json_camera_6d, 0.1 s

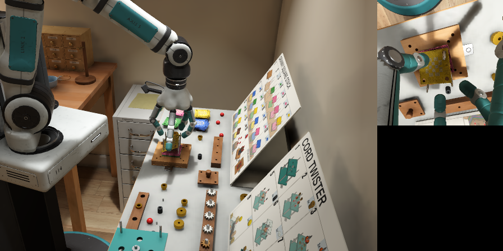R -47 15 1119, -7 86 50, 97 -6 24, 57, tips 0 -37 147, 110 -36 132, 22 30 147, -22 29 147, -112 -37 129. Base. Camera 658, 3 -87 -49
{"arm": {"position": [-0.047, 0.015, 1.119], "rotation": [-0.241, -0.499, 0.832, 0.968, -0.060, 0.244], "gripper": 0.057, "thumb": [0.000, -0.037, 0.147], "index": [0.110, -0.036, 0.132], "middle": [0.022, 0.030, 0.147], "ring": [-0.022, 0.029, 0.147], "little": [-0.112, -0.037, 0.129]}, "base": [0.000, 0.000, 0.000]}

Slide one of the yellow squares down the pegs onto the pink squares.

{"arm": {"position": [-0.047, 0.015, 1.119], "rotation": [-0.241, -0.499, 0.832, 0.968, -0.060, 0.244], "gripper": 0.073, "thumb": [0.000, -0.045, 0.147], "index": [0.114, -0.037, 0.128], "middle": [0.026, 0.036, 0.147], "ring": [-0.027, 0.037, 0.147], "little": [-0.112, -0.037, 0.129]}, "base": [0.000, 0.000, 0.000]}
